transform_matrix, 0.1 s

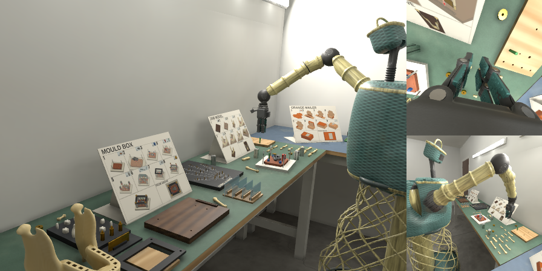R 824 -214 1002, -1 1 -100, 15 -99 -1, 18. Base. Camera -272 1917 1487, 58 -78 -22, -79 -61 4
matrix: 0.989 0.149 -0.011 0.824 0.149 -0.989 0.007 -0.214 -0.010 -0.009 -1.000 1.002; gripper: 0.018
base: 0.000 0.000 0.000

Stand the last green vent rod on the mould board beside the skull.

matrix: 0.990 0.144 -0.003 0.851 0.144 -0.990 -0.001 -0.252 -0.003 0.001 -1.000 1.001
